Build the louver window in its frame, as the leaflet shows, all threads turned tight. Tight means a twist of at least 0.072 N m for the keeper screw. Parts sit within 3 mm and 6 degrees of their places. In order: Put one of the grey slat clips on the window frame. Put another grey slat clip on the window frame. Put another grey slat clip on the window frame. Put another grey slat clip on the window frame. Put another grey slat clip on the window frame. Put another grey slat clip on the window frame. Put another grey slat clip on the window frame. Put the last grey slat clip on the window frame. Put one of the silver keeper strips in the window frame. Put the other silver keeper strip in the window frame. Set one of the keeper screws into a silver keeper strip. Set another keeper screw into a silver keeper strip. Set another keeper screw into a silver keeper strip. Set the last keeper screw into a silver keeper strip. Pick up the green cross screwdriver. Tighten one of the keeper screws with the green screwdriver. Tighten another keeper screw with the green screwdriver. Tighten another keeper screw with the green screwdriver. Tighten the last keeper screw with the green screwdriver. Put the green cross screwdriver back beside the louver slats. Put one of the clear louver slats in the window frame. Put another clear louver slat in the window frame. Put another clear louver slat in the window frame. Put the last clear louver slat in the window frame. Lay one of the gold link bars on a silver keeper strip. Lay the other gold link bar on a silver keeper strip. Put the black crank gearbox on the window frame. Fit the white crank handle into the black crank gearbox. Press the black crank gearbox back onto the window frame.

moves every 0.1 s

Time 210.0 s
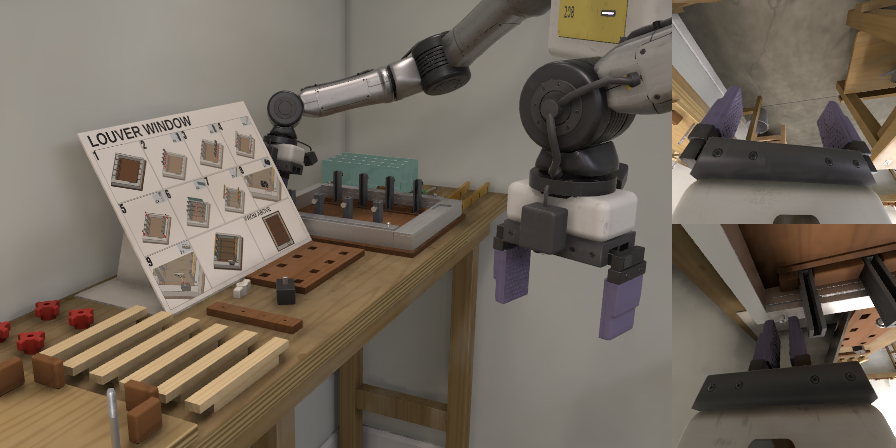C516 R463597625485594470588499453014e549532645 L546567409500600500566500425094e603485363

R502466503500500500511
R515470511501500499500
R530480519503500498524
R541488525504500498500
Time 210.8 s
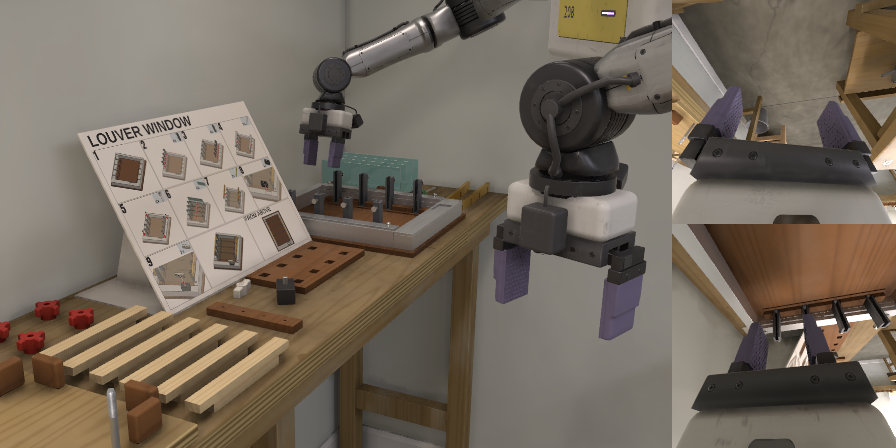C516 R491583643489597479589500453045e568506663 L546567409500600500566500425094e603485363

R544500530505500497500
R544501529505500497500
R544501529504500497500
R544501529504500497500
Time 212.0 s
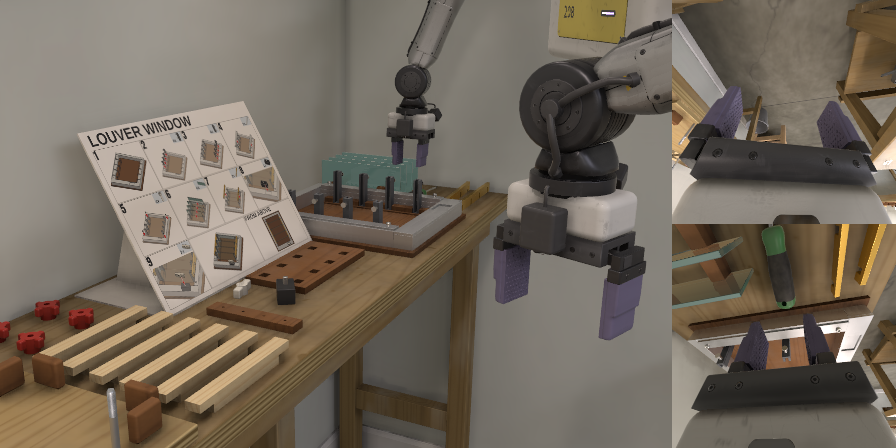C516 R537591674498600496589500454045e569469665 L546567409500600500566500425094e603485363

R502524501
R501520499
R500516499
R500512500
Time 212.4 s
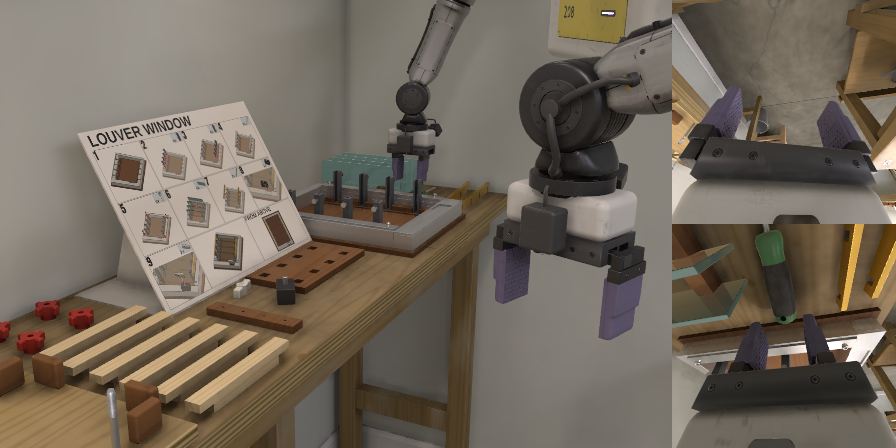C516 R537599674498600496589500454045e570478666 L546567409500600500566500425094e603485363

R500508500
R500504500
hold
hold
hold
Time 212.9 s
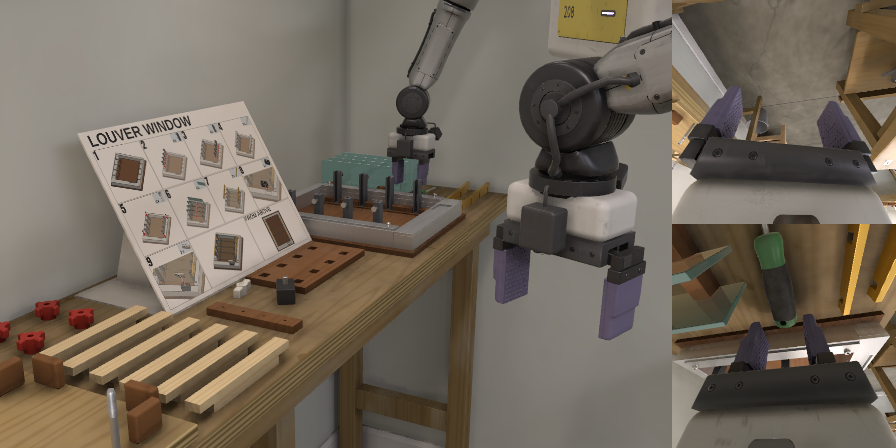C516 R537601674498600496589500454045e571480666 L546567409500600500566500425094e603485363

R500503500
R500506500
R500510500
R500513499
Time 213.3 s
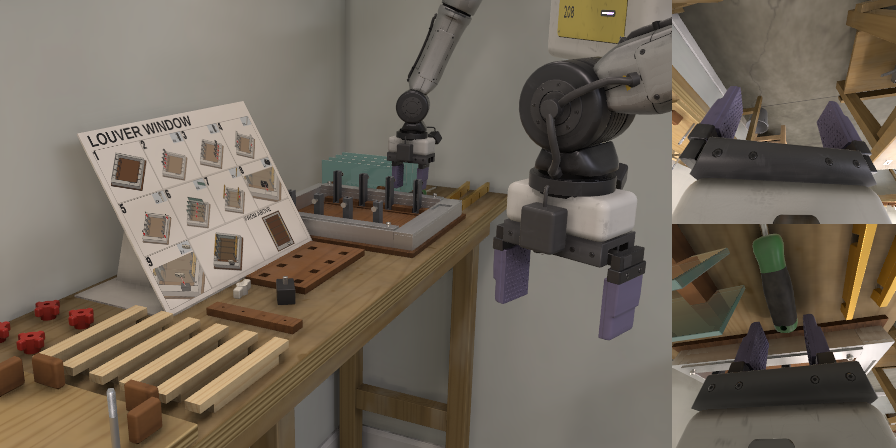C516 R537604674498600496589500454045e571483667 L546567409500600500566500425094e603485363

R500515499
R501515500
R501514501
R500512501
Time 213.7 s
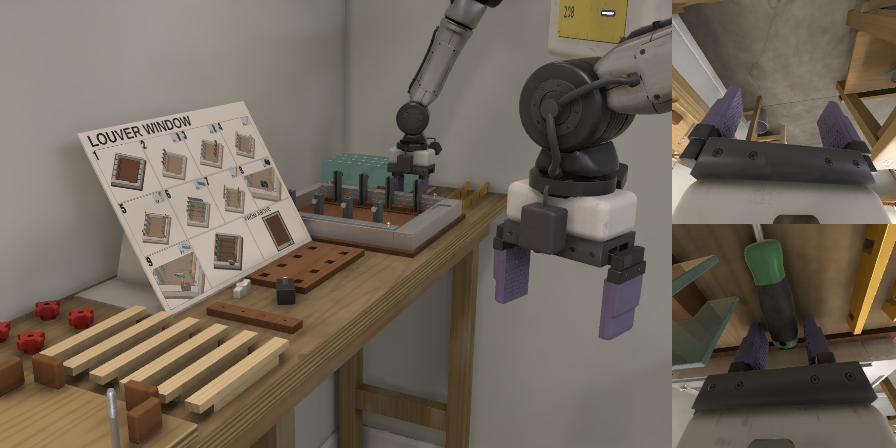C516 R538610674498600496589500454045e573490666 L546567409500600500566500425094e603485363

R499509500
R499506500
hold
hold
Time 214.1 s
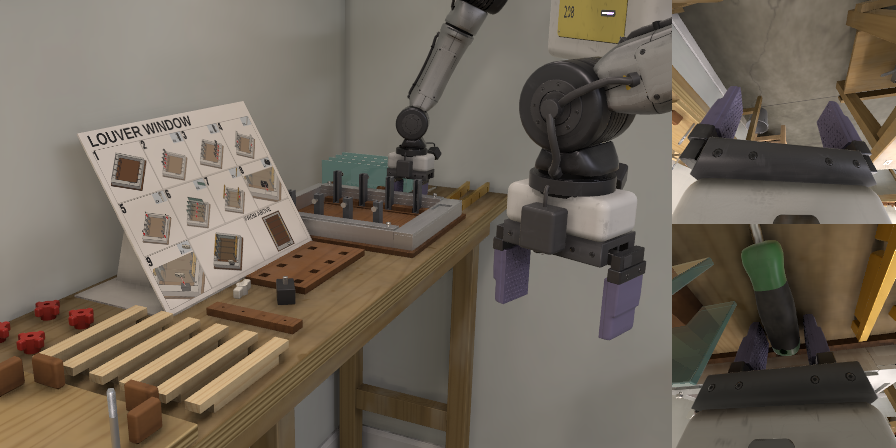C516 R537612674498600496589500454045e573493666 L546567409500600500566500425094e603485363

R500500501500500500491
hold
hold
hold
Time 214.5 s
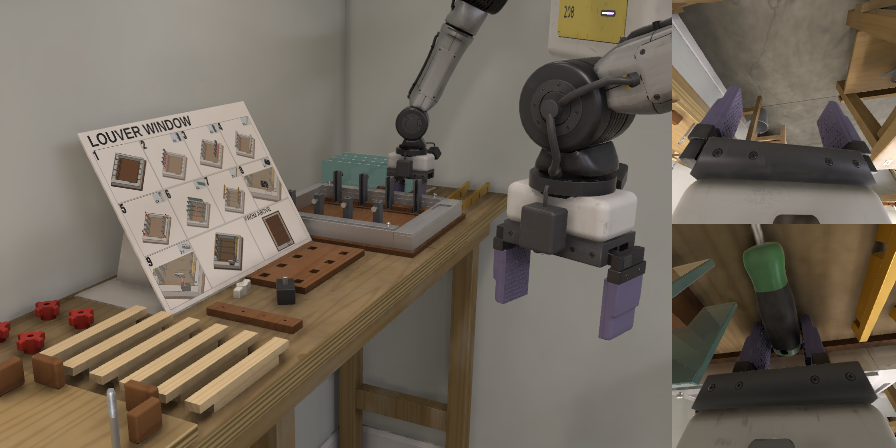C516 R537612674498600496589500454036e573493666 L546567409500600500566500425094e603485363

R500500500500500500491
hold
R500500500500500500491
hold
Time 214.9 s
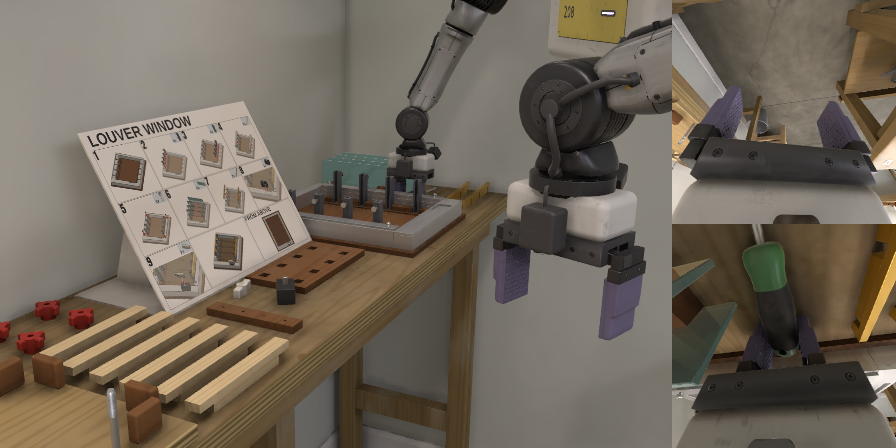C516 R537613674498600496589500454033e573493666 L546567409500600500566500425094e603485363

hold
hold
R500496499 L496501505500502501500
R500491499 L492502510499505503494
R500485501 L486502517499508505500
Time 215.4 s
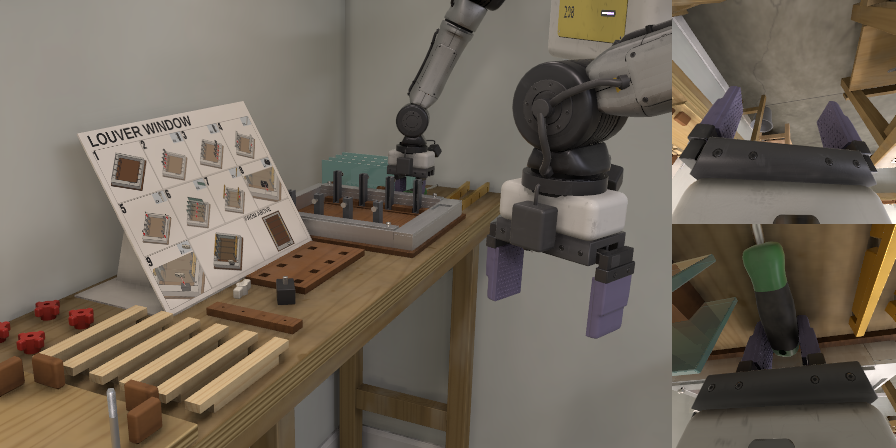C516 R537610674498600496589500454033e573491666 L544568412497600499562501422094e601487363

R501481502 L481502523499510506488
R500476501 L477503529498513507500
R499472501 L474504533497515509495
R499467500 L473504534497516509500
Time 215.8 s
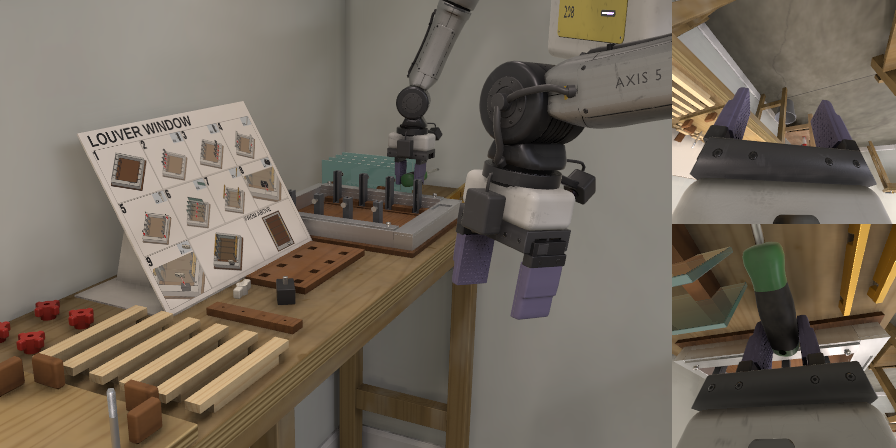C516 R537599674498600496589500454033e571480666 L533569424485599498545505411077e592499365

R498464498499500500500 L474504533498516509494
R497461489497500501500 L473504533498516509500
R496459480495499501500 L473505534498516509495
R496459474494499502500 L472505533498516509500
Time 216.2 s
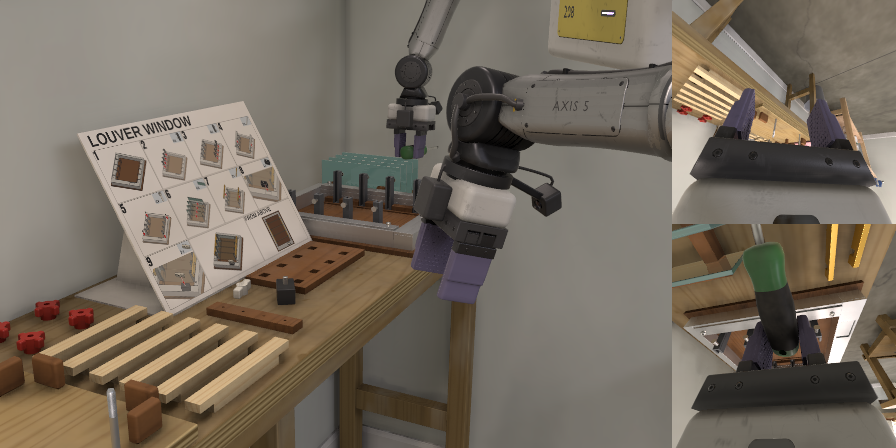C516 R536582669496600491589499454033e569464664 L522571439473596500522506403066e580513370

R498461471493499502500 L473505532497515509494e472523516
R499465472493499502500 L475505532497515509500
R499469476494499502500 L476504531498515509496
R499474480495499502500 L478503529498514508500
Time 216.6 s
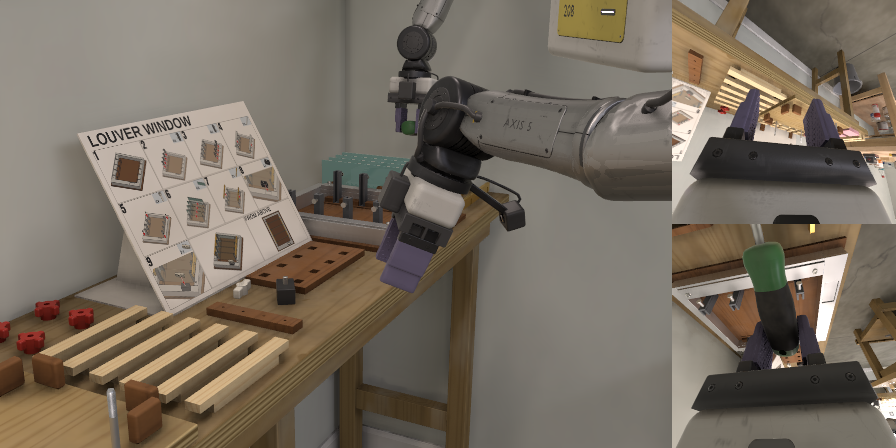C516 R536568658493598483589498455033e574450661 L511573452461592504499504400056e568523378

R500479483496500501500 L480502525498513508497
R499485488497500501500e505488495 L483502521499510506500
R499490493 L486502517499508504500
R499495496 L490501512499506503500
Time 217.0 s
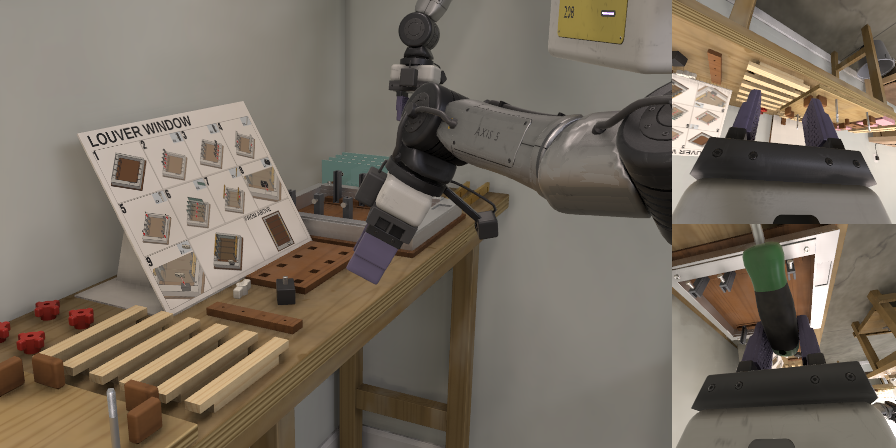C516 R535562653492597479589498455033e577445659 L504574460455589508484500401053e561528383

L494500507500504503500
L497500503
L499500501500500500503
L500500500500500500500
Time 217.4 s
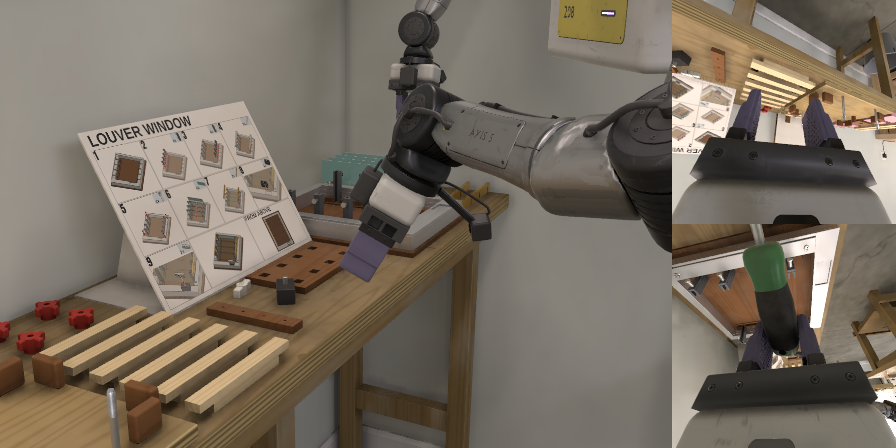C516 R535562653492597479589498455033e577444659 L503574462453588509482500402053e560529385

L500500500
L500500500500500500496
L500500500
hold
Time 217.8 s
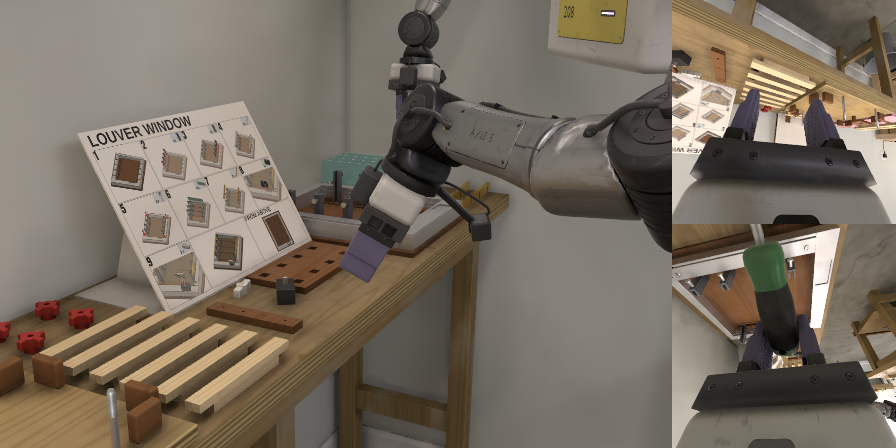C516 R535562653492597479589498455033e577444659 L503574462453588509482500402056e560529385

L500500500500500500506
L500500500
R500499500499500500500 L500500501
R499498495498500501500 L500500504501501501500
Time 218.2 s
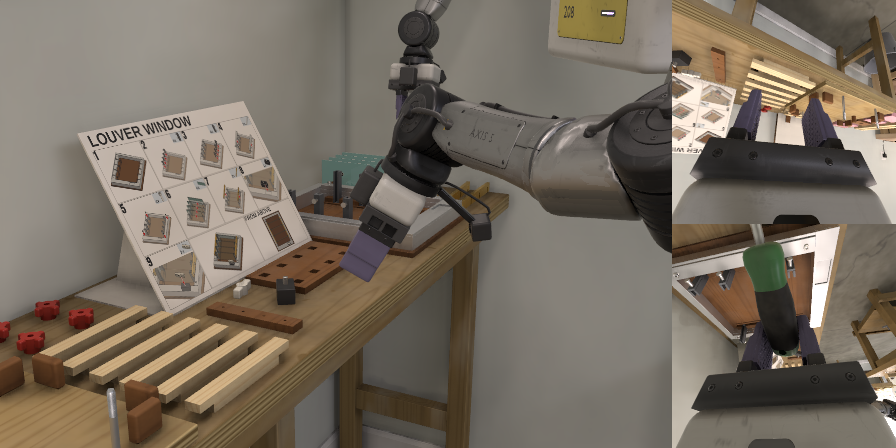C516 R535562653492597478589498455033e577445659 L503574462453588509482500402052e560529385

R497498489497499502500 L500499508502503503500
R494497481494499502500 L501498513503504505500
R492496473491499503500 L501498517505505506500
R490495465489499504500 L501498522506507508500e500506504
